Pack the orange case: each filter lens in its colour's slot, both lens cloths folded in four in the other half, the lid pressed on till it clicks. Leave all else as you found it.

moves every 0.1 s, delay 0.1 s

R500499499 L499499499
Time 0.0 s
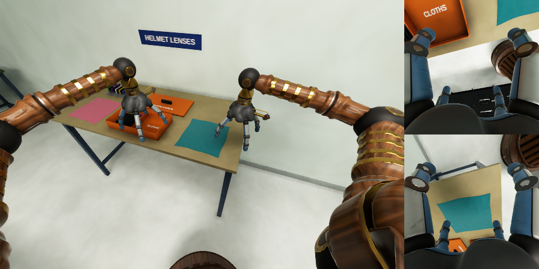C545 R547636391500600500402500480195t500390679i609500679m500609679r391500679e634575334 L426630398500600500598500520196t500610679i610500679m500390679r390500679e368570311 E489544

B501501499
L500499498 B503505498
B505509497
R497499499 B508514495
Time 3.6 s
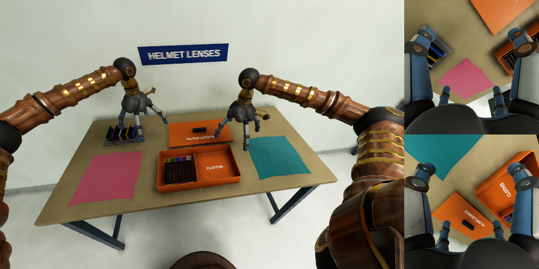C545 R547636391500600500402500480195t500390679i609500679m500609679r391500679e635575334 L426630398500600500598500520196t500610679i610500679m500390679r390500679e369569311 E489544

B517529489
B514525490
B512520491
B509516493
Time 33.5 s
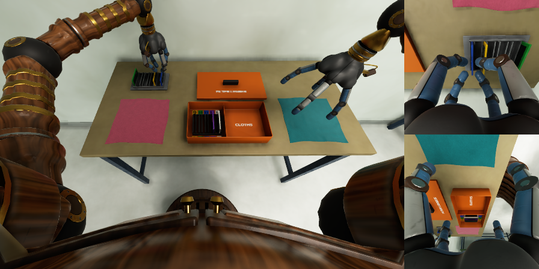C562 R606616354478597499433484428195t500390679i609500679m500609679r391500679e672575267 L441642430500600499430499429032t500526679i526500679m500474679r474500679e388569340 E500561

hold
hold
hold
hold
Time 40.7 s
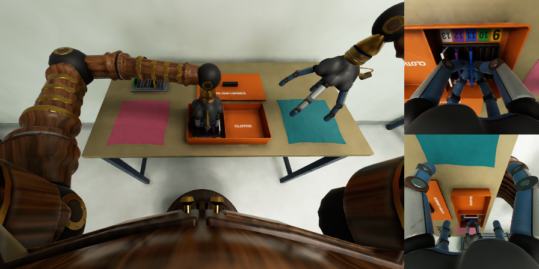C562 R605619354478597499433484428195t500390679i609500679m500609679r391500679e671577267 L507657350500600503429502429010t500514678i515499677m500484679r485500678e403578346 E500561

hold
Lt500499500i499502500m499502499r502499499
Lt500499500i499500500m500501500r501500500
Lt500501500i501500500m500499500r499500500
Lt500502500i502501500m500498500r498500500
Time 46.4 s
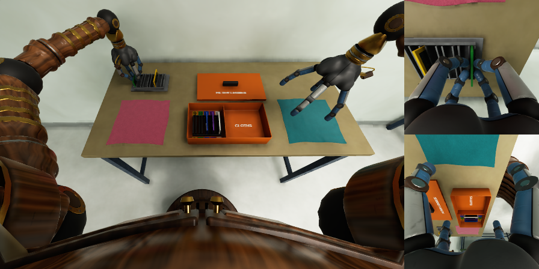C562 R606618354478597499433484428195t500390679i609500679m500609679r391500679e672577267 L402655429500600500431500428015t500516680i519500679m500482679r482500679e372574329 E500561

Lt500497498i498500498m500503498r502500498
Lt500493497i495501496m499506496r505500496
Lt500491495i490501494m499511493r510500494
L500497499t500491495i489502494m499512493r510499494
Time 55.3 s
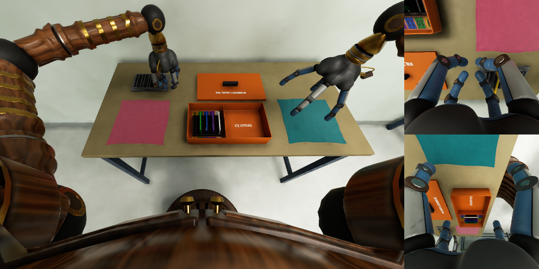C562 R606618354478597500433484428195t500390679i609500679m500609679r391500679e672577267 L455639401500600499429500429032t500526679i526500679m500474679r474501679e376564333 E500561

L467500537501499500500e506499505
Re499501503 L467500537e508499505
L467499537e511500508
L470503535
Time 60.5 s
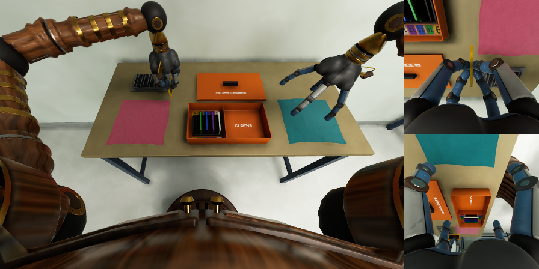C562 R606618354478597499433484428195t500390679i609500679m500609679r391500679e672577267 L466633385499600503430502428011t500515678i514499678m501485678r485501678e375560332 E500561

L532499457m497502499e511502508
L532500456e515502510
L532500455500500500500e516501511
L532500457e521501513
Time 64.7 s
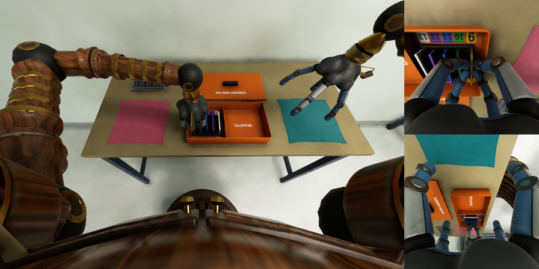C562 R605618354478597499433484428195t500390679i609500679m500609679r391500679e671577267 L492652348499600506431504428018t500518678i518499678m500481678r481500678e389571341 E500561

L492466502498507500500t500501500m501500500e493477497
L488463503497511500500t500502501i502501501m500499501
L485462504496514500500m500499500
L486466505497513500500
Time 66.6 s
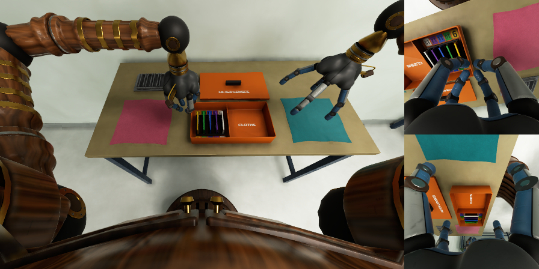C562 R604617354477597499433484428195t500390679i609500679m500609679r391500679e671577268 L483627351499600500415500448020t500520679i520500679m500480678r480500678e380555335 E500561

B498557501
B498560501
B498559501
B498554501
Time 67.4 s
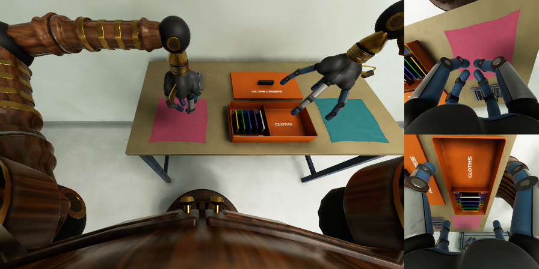C562 R606616354478598500433484428195t500390679i609500679m500609679r391500679e674577268 L485627351501600500415500448020t500520679i520500679m500480678r480500678e384555336 E500561

hold
hold
hold
hold
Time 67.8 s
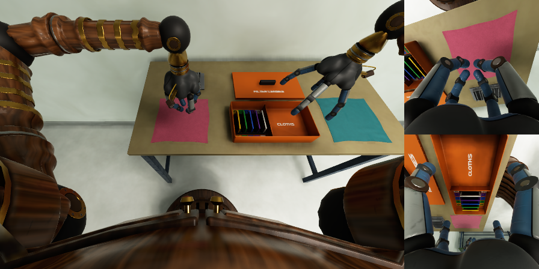C562 R605617354478597499433484428195t500390679i609500679m500609679r391500679e671577267 L484627351500600500415500448020t500520679i520500679m500480678r480500678e380555336 E500561

hold
hold
hold
hold
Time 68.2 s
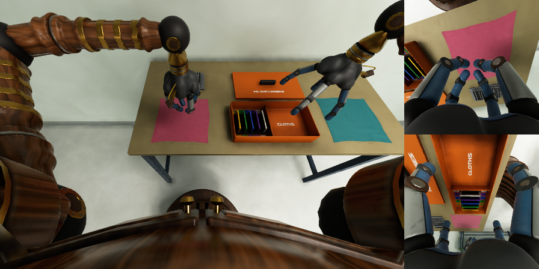C562 R606617354478597500433484428195t500390679i609500679m500609679r391500679e672577268 L484627351500600500415500448020t500520679i520500679m500480678r480500678e381555336 E500561

Li501500500
Lt500509504i514500505m500491504r487500505
Lt500536509i542500509m500464509r454500510
Lt500558507i588500500m500433506r407500499
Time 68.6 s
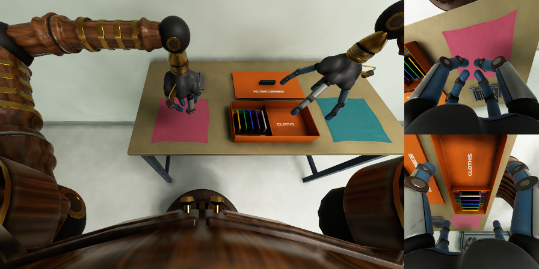C562 R605617354478597499433484428195t500390679i609500679m500609679r391500679e671577267 L484627351500600500415500448030t500525681i526500681m500476680r474500681e381555336 E500561

Lt500570499i600500483m500427499r399500482
Lt500555493i578500477m500441492r426500477
Lt500535491i542500480r463500481
Li516500490r484500489
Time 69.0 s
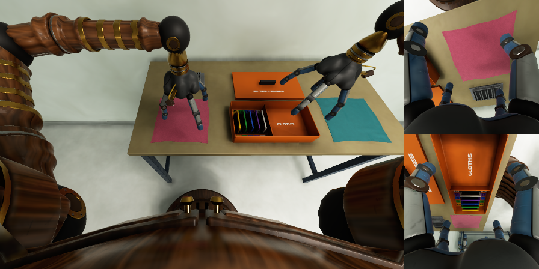C562 R605617354478597499433484428195t500390679i609500679m500609679r391500679e671577267 L484627351500600500415500448191t500605681i633500668m500395681r367500668e381555336 E500561

Li512500490r487500490
Lt500501499i509500492
Lt500499500
Ri505500498r495500498
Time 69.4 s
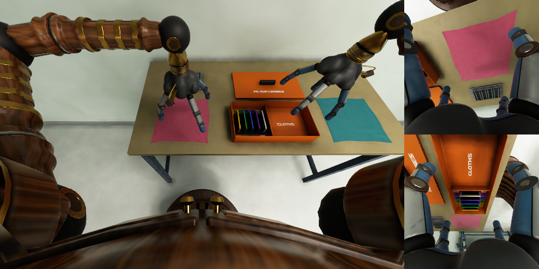C562 R605617354478597499433484428195t500390679i609500679m500609679r391500679e671577267 L484627351500600500415500448196t500610678i645500658m500390679r355500658e381555336 E500561

Ri517500492r483500492
Ri522500489r478500489
Ri524500486r476500486
Ri518500489r482500489
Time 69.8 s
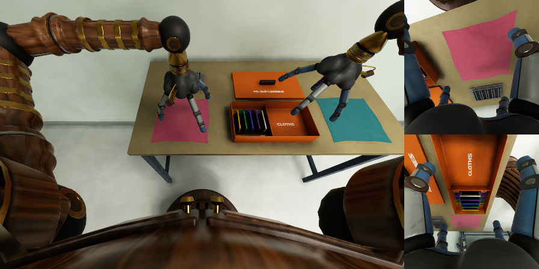C562 R605617354478597499433484428195t500390679i627500671m500609679r373500671e671577267 L484627351500600500415500448196t500610679i646500658m500390679r355500658e381555336 E500561

Ri512500491r488500491
Ri509500493r491500493
Ri506500495r494500495
R497499499t500502500m500498500 L498500499500501500500t500497500m500502499
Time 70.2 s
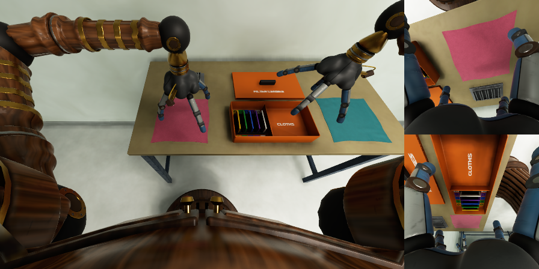C562 R605617354478597499433484428195t500390679i643500660m500609679r357500660e671577267 L484627351500600500415500448196t500610679i646500658m500390679r355500658e381555336 E500561

R486501500501496499500t500508500m500492500 L491500501500507500500t500491500m500508499
R472504502501491498500t500512500m500488500 L483501503500515500500t500488500m500511499
R459507503501487497500t500511500m500489500e491498534 L475503505500523500500t500489500m500512500
R450508504502485497500t500508500m500489500e488497540 L470504506500529500500t500492500m500512500
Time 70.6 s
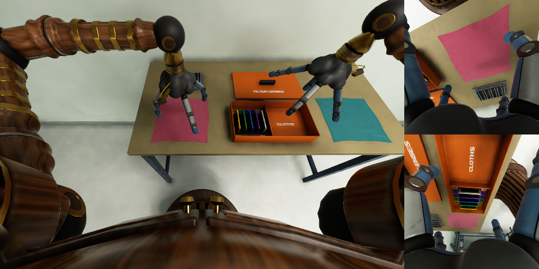C562 R595619355480598498442487420176t500402679i646500657m500598679r354500657e669577276 L477627353500600500405500468176t500598679i646500658m500402679r355500658e375556332 E500561

R446508504502484497500t500506500m500489500e485499544 L468504506500531500500t500494500m500513500
R446509504502484497500t500505500m500489500e481500547 L468504507500531500500t500495500m500512500
R447509504502483497500t500506500m500489500e477500549 L468504507501531500500t500494500m500512500
R447509504503483497500t500507500m500489500e475499548 L468504507501531500500t500493500m500513500
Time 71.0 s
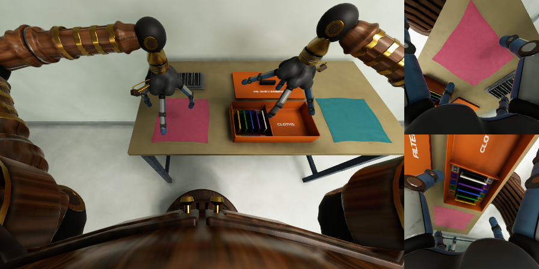C562 R575623357485599497460491409158t500409679i646500657m500587679r354500657e664576291 L466629355500600500401500510157t500591679i646500658m500415679r355500658e367559325 E500561

R446509503503483497500t500508500m500489500e470499549 L468503506500531500500t500492500m500512500e481503481
R446509503502484497500t500508500m500489500e466499549 L468503506500531501500t500492500m500512500e482502481
R446510504502484497500t500508500m500489500e463498548 L469504507501531501500t500492500m500512500e482503482
R447510504502483497500t500508500m500488500e460499546 L469504507501531500500t500492500m500512500e483504482
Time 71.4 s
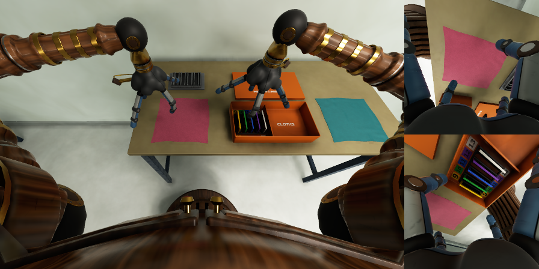C562 R551627359492600496484495401136t500418679i646500657m500574679r354500657e651575312 L452631359500600500417500556133t500581679i646500658m500429679r355500658e358560316 E500561

R447509504503483497500t500508500m500488500e457499543 L469503507500531500500t500491500m500512500e486504480
R447509503503484497500t500508500m500488500e455500540 L470504506500531500500t500491500m500512500e488504482
R448510503502484498500t500508500m500488500e452499537 L476506505501531501500t500490500m500512500e490504488
R451513503502484498500t500511500m500487500 L484508504501530501500t500488500m500512500e494505493
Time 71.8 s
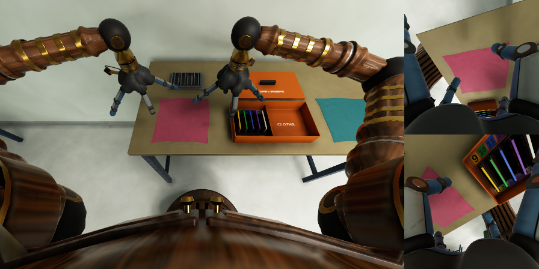C562 R528632360498600498510498401112t500428679i646500657m500560679r354500657e632574332 L439634362501600499453501588108t500570679i646500658m500443679r355500658e351562307 E500561

R457517502502489499500t500512500m500487500 L496512503500520500500t500488500m500512500
R463519501502496500500t500512500m500487500 L507516502500508500500t500488500m500512500
R468522501t500513500m500487500 L519521500t500488500m500512500
R471524501501500501500t500513500m500487500 L527523499t500488500m500511500
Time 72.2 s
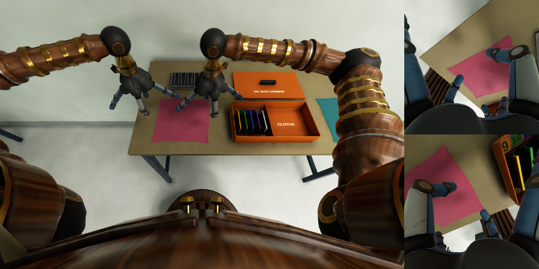C562 R507641362501600500524500403079t500444679i646500657m500543679r354500657e610577345 L440641363501600499477501597075t500554679i646500658m500459679r355500658e352567307 E500561

R476522499t500513499m500494499 L528521498t500488500m500505500
R481517499t500513499m500495499e481508506 L523516498t500488500m500504500
R489509499t500513500 L513509498501500500500t500488500
R497502499t500502499i499500501m500495498r501500501 Lt500498499i499500502m500506498r501500500
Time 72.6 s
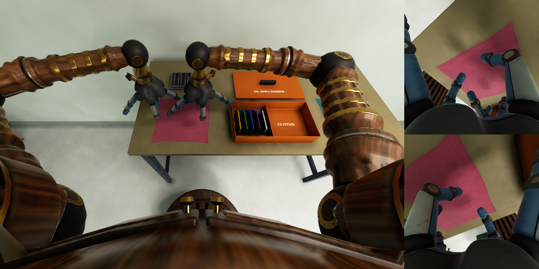C562 R499649362501600500524499403057t500459679i646500657m500535679r354500657e602580347 L448649363500600499477501597056t500540679i646500658m500465679r355500658e357572313 E500561

Rt500510495i496500503m500480492r504500504 L501499498t500499500i501500500m500501500r499500499
Rt500503500i499500500m500500501r501500500 Lt500499500m500501500
Rt500509498i498500502m500492497r501500501 Lt500495499i498500502m500503499r499500499
Rt500495503i503500498m500510504r498500498 Lt500499500i500500499m500499500r497500497
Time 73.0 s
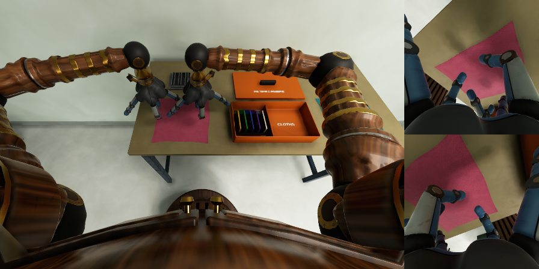C562 R498649362500600500524500403039t500467677i643500659m500526676r357500661e601580348 L449649363500600500477500597050t500537679i646500658m500468679r357500660e357572314 E500561

R502500500t500497501m500505502 L502499499t500498500r497500497
Rt500498502m500508503r496500496 Lm500497501
L502498499i505500496r495500496
Rr496500496 Li505500496
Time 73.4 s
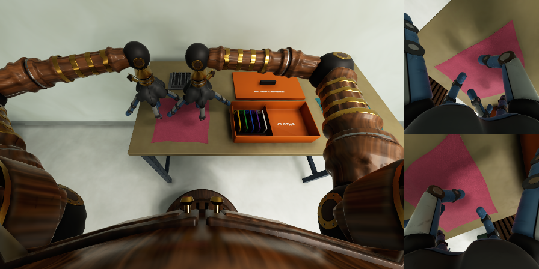C562 R499649362500600500524500403047t500465678i645500658m500532678r357500660e602581347 L449649363500600500477500597048t500534679i641500662m500467678r358500661e357572314 E500561

Rr495500496
Rr497500497 Lr499500499
R501503499r497500497 L501504499
R501512499r499500499 L501512499
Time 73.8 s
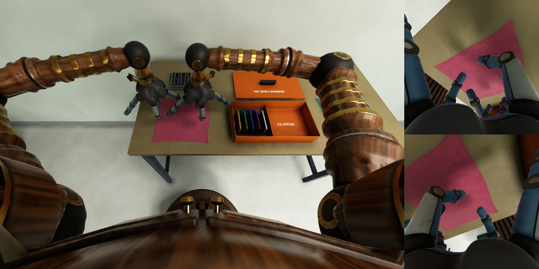C562 R499649362500600500524500403047t500467679i645500658m500534679r355500658e602581347 L449649363500600500477500597048t500534679i646500658m500466679r354500657e357572314 E500561

R501520499e499509497 L501519499e502509501
R501523499e499510497 L501522500
R502522499e499511497 L501522499
R501520499 L501519499
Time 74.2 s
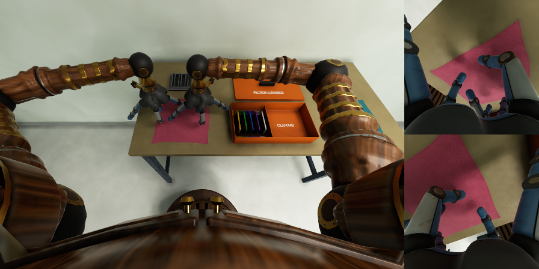C562 R499660362500600500524500403047t500467679i645500658m500534679r354500657e601586347 L449660363500600500477500597048t500534679i646500657m500466679r354500657e358578314 E500561

R501515499 L501515499
R501514498 L501514498
R501510499 L501511499
R501506499
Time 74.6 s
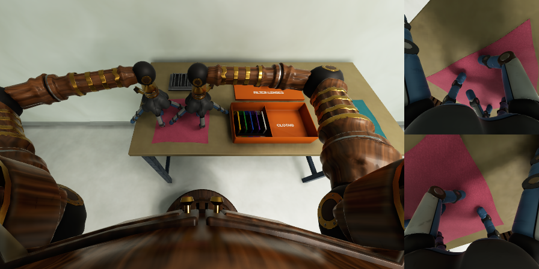C562 R499667362500600500524500403046t500467678i645500658m500533678r354500657e601590346 L449667363500600500477500597047t500533678i646500657m500467678r354500657e359582313 E500561

Rt500498501
hold
Rm500502502 Lm500498502
R501505499 Lt500501501
R501503499t500497502m500503502 L501502499t500498499i499500501m500503499r502500502
Rt500502501m500498501 L500501499t500490496i496500503m500514494r505500504
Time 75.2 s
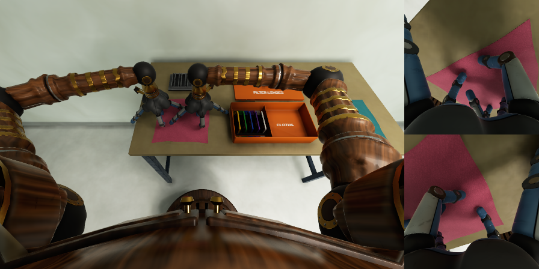C562 R498667363500600501524501403045t500467678i645500658m500532678r354500657e601590346 L449667364500600500477500597045t500533678i646500657m500468678r354500657e359583314 E500561

R501503499t500503501m500497501 Lt500479489i493500506m500529484r507500506
Rt500504501 L501500499t500471483i492500506m500539473r508500506
Rt500504501m500497501 Li492500506m500530479r508500506
Rt500504501m500497501 Lt500517511i506500495m500478515r494500495
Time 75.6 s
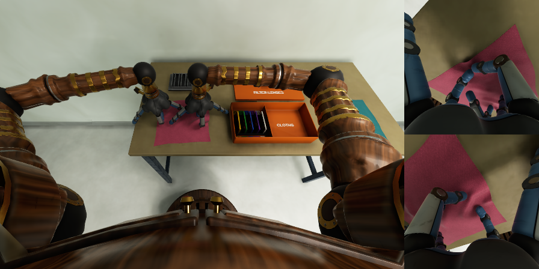C562 R499667362500600501524501403037t500472678i645500658m500528678r354500657e601590346 L449667364500600500477500597000t500511667i639500663m500497662r362500664e359583313 E500561

Rt500504501m500497501 Lt500516512m500479517
Rt500504501m500496501 Lt500511510m500481515
Rt500504501m500496501 Lt500496503m500495505
Rt500504500m500496500 Lt500489502m500502502
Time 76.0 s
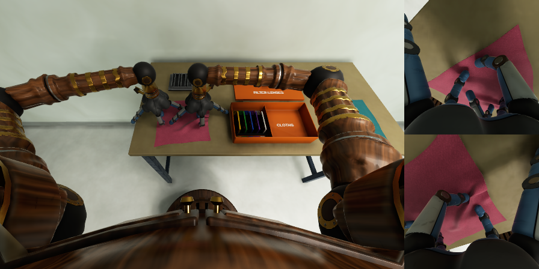C562 R499667362500600501524501403025t500479679i645500658m500523678r354500657e601590346 L449667364500600500477500597025t500523677i646500658m500478678r355500658e359583314 E500561

Rt500504500m500496500 Lt500489501m500503501
Rt500504501m500496501 Lt500494500m500505500
R501499499500500500500t500503501 L501499499500500500500t500496500m500505500
Rt500503501m500497501 Lt500496500m500505500
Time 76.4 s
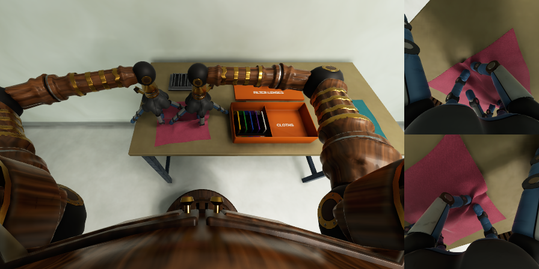C562 R499667362500600501524501403013t500485678i645500658m500517678r354500657e601590346 L449667364500600500477500597008t500510678i646500658m500482679r354500658e359583314 E500561

Rt500505500m500495500 Lm500505500
Rt500505500m500495500 Lt500496501m500505500
Rt500505500m500495500 Lt500495502m500505500
Rt500505500m500495500 Lt500495501m500506500
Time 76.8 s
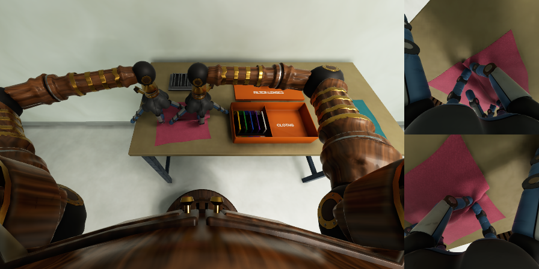C562 R499666362500600501524500403003t500490679i645500658m500513679r354500657e601590346 L449666364500600500477500597001t500506680i646500658m500486680r354500658e359582313 E500561

Rt500505500m500495500 Lm500508498
R501501500t500506501m500499500 Lt500492496m500513493
Rt500512493i499500500m500484491r503500502 Lt500477487i497500503m500531479r503500503
Rt500525483i496500503m500465476r507500506 Lt500464476i493500506m500546462r507500506
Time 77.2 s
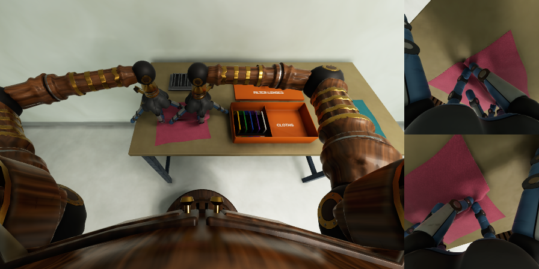C562 R498666363500600501524501403000t500494681i645500659m500513681r354500658e601590346 L449666364500600500477500597000t500504681i646500658m500486682r355500658e358582314 E500561

Rt500534471i493500506m500450458r508500506 Lt500461472i492500507m500551455r508500506
Rt500536471i493500506m500451457r508500506 Li492500506r508500506
Ri494500504r508500506 Li492500506r508500506
Ri494500504r508500505 Li492500506r508500505
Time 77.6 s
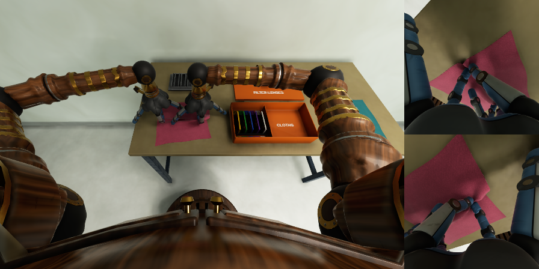C562 R498666363500600501524501403000t500493680i636500666m500510679r363500664e601590346 L449666364500600500477500597000t500503681i637500665m500486681r363500665e358582314 E500561

Ri495500503r508500505 L500502499i492500505r508500505
R501504499i493500504r508500505 L500504500i493500505r508500505
R501505499i493500504r508500505 L501505500i496500502r508500505
R501505498i493500504m500453458r508500504 Li496500502r509500505
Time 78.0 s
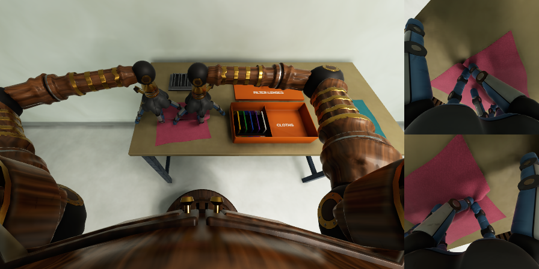C562 R498666363500600501524501403000t500493680i628500671m500510679r372500670e601590346 L449666364500600500477500597000t500503681i628500671m500486681r373500671e358582314 E500561

Ri493500504r508500504 L500505499i499500501
Rr507500504 Li496500502r505500502
Ri496500502r505500503 Lr504500502
Rr504500502 Li502500499r504500502
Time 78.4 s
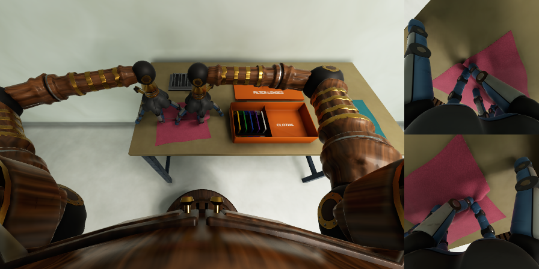C562 R498666363500600501524501403000t500493680i620500676m500510679r382500676e601590346 L449666364500600500477500597000t500503681i621500676m500486681r382500676e358582314 E500561

hold
Ri498500500
hold
R501502498i498500501 L500502499
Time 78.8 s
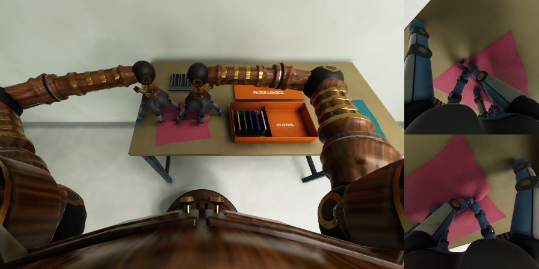C562 R498666363500600501524501403000t500493680i617500676m500510679r384500677e601590346 L449666364500600500477500597000t500503681i627500672m500486681r384500677e358582314 E500561

R501494498i498500501 L501494499
R501486499 L501486500
R501480501 L501481501
R501477503 L501477503
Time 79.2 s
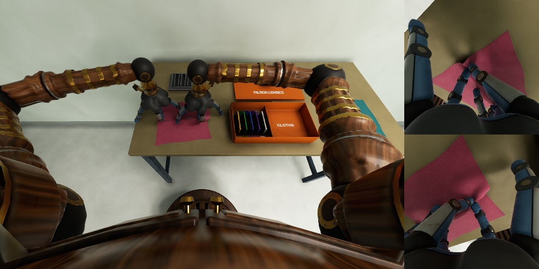C562 R499662362500600501524501403000t500493680i616500677m500510679r384500677e602589345 L449662364500600500477500597000t500503681i627500672m500486681r384500677e358581313 E500561

R501473509 L501472509
R502468515 L501468515
R502465518e497478505 L502465519e508478512
R502464520e497476505 L502464521
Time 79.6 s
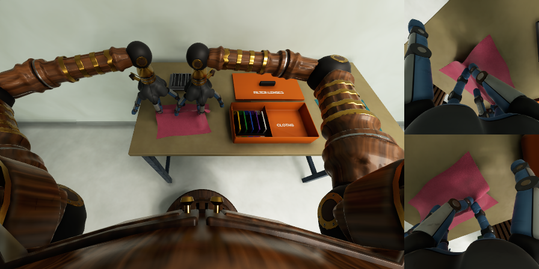C562 R499648369500600501524501403000t500493680i615500677m500510679r384500677e601580348 L449648370500600500477500597000t500503681i627500672m500486681r384500677e360572317 E500561

R502463521e494478505 L502463521
R501466523e494483504 L502466523
R501473527e493484504 L501473527
R503481530 L502481530
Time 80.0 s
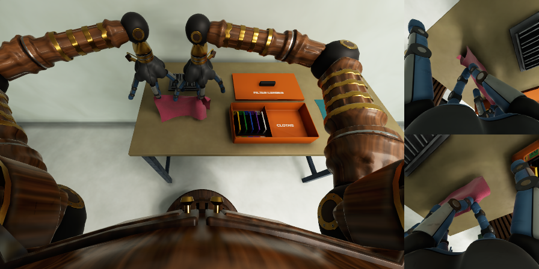C562 R499635378500600500524500403000t500493680i615500677m500510679r384500677e599573349 L450635380500600500477500597000t500503681i627500672m500486681r384500677e362565320 E500561

R503489532 L502489532m500550456
R502495531 L503495531
R502499526 L502499526e515498513
R502499518 L501499518
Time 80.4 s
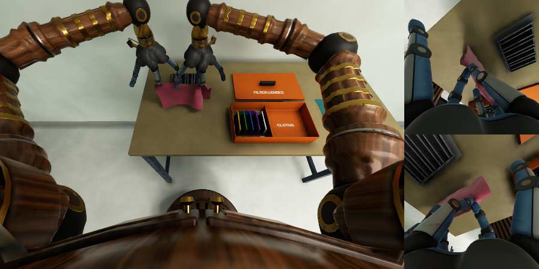C562 R499630392500600500524500403000t500493680i615500677m500510679r384500677e595569350 L450630393500600499477501597000t500503681i627500672m500486681r384500677e369563326 E500561

R501499507 L501499507
hold
hold
hold
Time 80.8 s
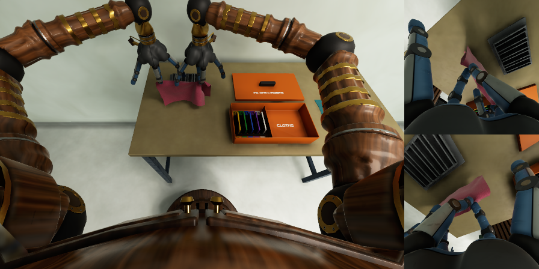C562 R499631395500600500524500403000t500493680i615500677m500510679r384500677e594569351 L450631397500600500477500597000t500503681i627500672m500486681r384500677e371562328 E500561

hold
hold
L501499499
hold
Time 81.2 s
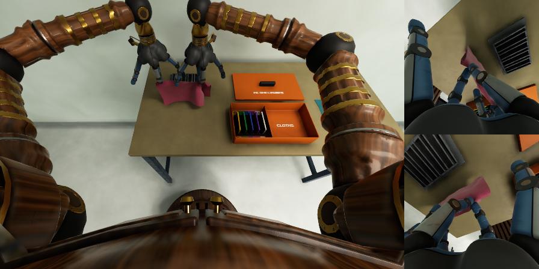C562 R499631395500600500524500403000t500493680i615500677m500510679r384500677e594569351 L450631397500600500477500597000t500503681i627500672m500486681r384500677e371562328 E500561

hold
hold
hold
hold
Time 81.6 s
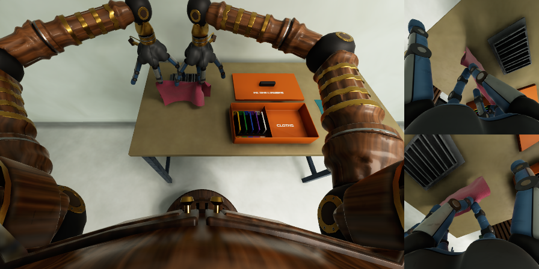C562 R499631395500600501524501403000t500493680i615500677m500510679r384500677e594569351 L450631397500600500477500597000t500503681i627500672m500486681r384500677e371562328 E500561

hold
hold
hold
hold
hold
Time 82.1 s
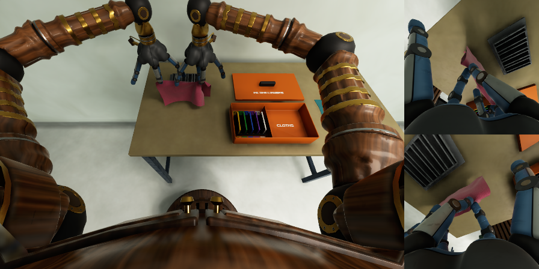C562 R499631395500600501524500403000t500493680i615500677m500510679r384500677e594569351 L450631397500600500477500597000t500503681i627500672m500486681r384500677e371562328 E500561

hold
hold
hold
hold
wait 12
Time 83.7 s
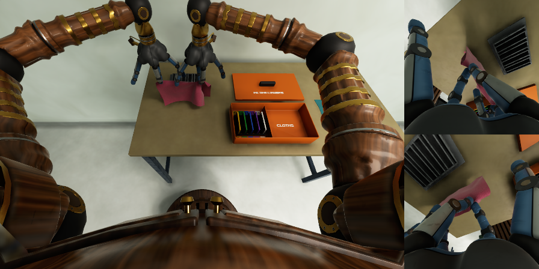C562 R499631395500600501524500403000t500493680i615500677m500510679r384500677e594569351 L450631397500600500477500597000t500503681i627500672m500486681r384500677e371562328 E500561

hold
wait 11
R501501499 L501501499
R501510498502500501500 L501510498503500501500
R501521496505500501500 L501520496505500502500
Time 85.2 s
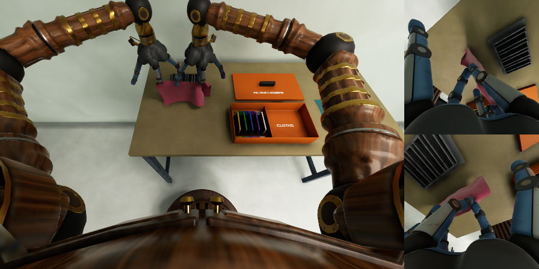C562 R499633395499600502524502403000t500493680i615500677m500510679r384500677e594570351 L450633397500600502477498597000t500503681i627500672m500486681r384500677e371563328 E500561

R502527490509500502500e513514495 L501526490508499502500
R501527484511500503500 L500527484511499502500
R501525477512500503500 L500525477513500503500e486509487
R501523473513500503500 L500522473513501503500e486509486
